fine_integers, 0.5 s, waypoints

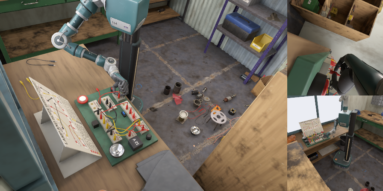R 373 178 849, 92 27 -29, -26 96 9, 1, tips 18 34 107, 19 56 108, 7 45 64, -10 43 57, -21 41 51. Base. Camera 1112 546 1791, -64 -19 -74, -43 89 14
37314,17772,84897,-1815,18646,2642,91,1837,3443,10660,1900,5588,10840,651,4480,6417,-1027,4277,5678,-2149,4114,5139,0,0,0

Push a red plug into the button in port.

36951,17723,84785,-1803,18650,2646,0,1906,4054,10347,1921,5071,10561,651,4480,6317,-1036,4288,5658,-2149,4214,5139,4,25,6
